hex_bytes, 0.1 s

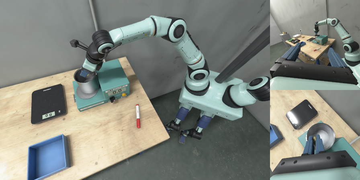R -231 474 413, -56 83 5, 8 0 100, 12. L 521 297 89, -92 7 39, 39 37 84, 94. Camera 663, 3 83 56, 100 -4 0

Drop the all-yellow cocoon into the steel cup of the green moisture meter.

7DC82288C7E57FB815E4E800800800800800800000
